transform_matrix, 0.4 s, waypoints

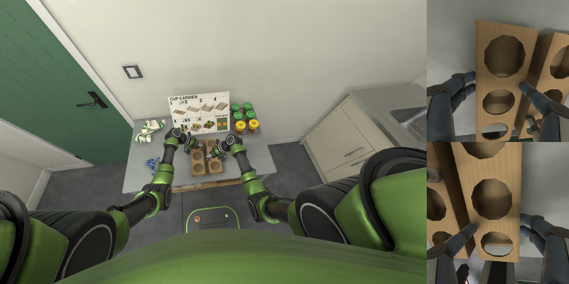R 471 -60 831, 0 13 -99, 4 -99 -13, 70, tips 0 -44 145, 12 43 145, -12 43 145. L 551 70 830, 0 -15 -99, 4 -99 15, 71, tips 0 45 144, 12 -43 145, -12 -43 145. Base. Head -6 60. Camera 96 -6 1716, 50 -5 -86, -10 -99 0
right matrix: 0.999 0.038 -0.003 0.471 0.038 -0.990 0.133 -0.060 0.002 -0.133 -0.991 0.831; gripper: 0.070; thumb: 0.000 -0.044 0.145; index: 0.012 0.043 0.145; middle: -0.012 0.043 0.145
left matrix: 0.999 0.042 0.004 0.551 0.042 -0.988 -0.149 0.070 -0.002 0.149 -0.989 0.830; gripper: 0.071; thumb: 0.000 0.045 0.144; index: 0.012 -0.043 0.145; middle: -0.012 -0.043 0.145
base: 0.000 0.000 0.000
head: -0.104 1.046

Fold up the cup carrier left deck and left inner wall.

right matrix: 0.999 0.044 -0.014 0.472 0.046 -0.972 0.231 -0.089 -0.004 -0.232 -0.973 0.869; gripper: 0.055; thumb: 0.000 -0.021 0.142; index: 0.012 0.022 0.142; middle: -0.012 0.026 0.143
left matrix: 0.999 0.042 0.010 0.551 0.043 -0.966 -0.256 0.099 -0.001 0.256 -0.967 0.870; gripper: 0.058; thumb: 0.000 0.043 0.145; index: 0.012 -0.035 0.145; middle: -0.012 -0.033 0.144
base: 0.000 0.000 -0.001
head: -0.106 1.044
